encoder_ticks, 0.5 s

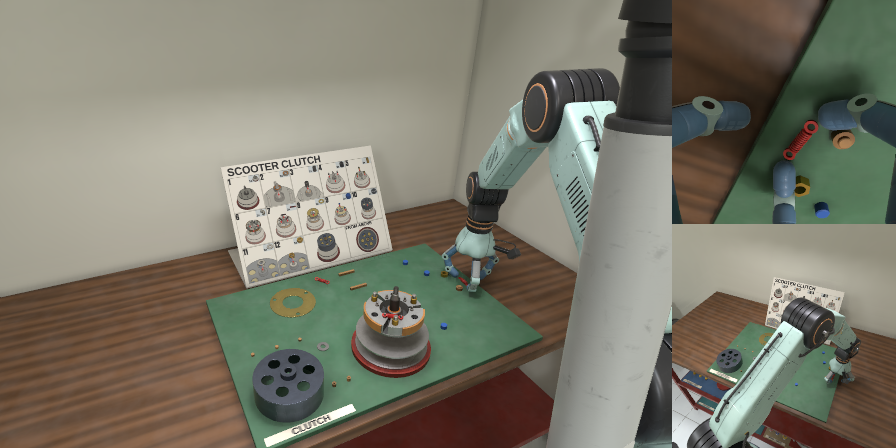R joints 23 41 92 5 40 -113, 488 -212 15, 0 0 -100, 6 100 0, 53, tips 0 -35 136, 30 18 136, -30 18 136. Torso joints 280. Base. Camera -172 471 654, 79 -38 -48, -42 -91 1
2306,2517,3092,2104,2506,763,53,0,-35,136,30,18,136,-30,18,136,280,0,0,2048

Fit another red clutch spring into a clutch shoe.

2306,2523,3088,2103,2503,762,43,0,-30,134,25,14,134,-25,14,134,280,0,0,2048
